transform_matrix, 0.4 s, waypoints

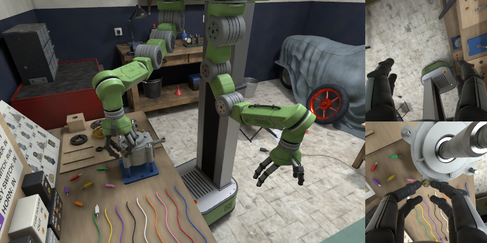R 553 217 158, 0 0 -100, -88 48 0, 16, tips 18 -16 147, 18 16 147, -18 16 147, -18 -16 147. L 114 573 70, 0 0 -100, 85 -53 0, 126, tips 18 74 147, 18 -74 147, -18 -74 147, -18 74 147. Base. Camera 693 832 645, -47 -71 -52, -83 55 -1
right matrix: -0.480 -0.877 -0.004 0.553 -0.877 0.480 -0.001 0.217 0.002 0.003 -1.000 0.158; gripper: 0.016; thumb: 0.018 -0.016 0.147; index: 0.018 0.016 0.147; middle: -0.018 0.016 0.147; ring: -0.018 -0.016 0.147
left matrix: 0.525 0.851 0.002 0.114 0.851 -0.525 0.003 0.573 0.004 0.000 -1.000 0.070; gripper: 0.126; thumb: 0.018 0.074 0.147; index: 0.018 -0.074 0.147; middle: -0.018 -0.074 0.147; ring: -0.018 0.074 0.147
base: 0.000 0.000 0.000

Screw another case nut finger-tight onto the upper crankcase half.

right matrix: -0.899 -0.438 -0.007 0.561 -0.438 0.899 -0.001 0.209 0.007 0.002 -1.000 0.158; thumb: 0.018 -0.018 0.147; index: 0.018 0.017 0.147; ring: -0.018 -0.015 0.146
left matrix: 0.525 0.851 0.003 0.114 0.851 -0.525 0.003 0.572 0.004 0.001 -1.000 0.070
base: 0.000 0.000 -0.001
